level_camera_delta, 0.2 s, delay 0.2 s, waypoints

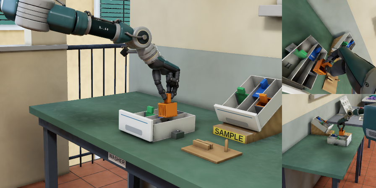R 94 254 1223, 17 97 -20, 77 0 64, 7, tips 14 35 124, 23 57 126, 7 56 126, -10 43 56, -22 42 51. Base. Camera 395, 0 20 98, 100 -2 0

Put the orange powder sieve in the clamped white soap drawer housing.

R495506501503496499493t500518493i499492497m499491495r500499500l501499501 B500500500
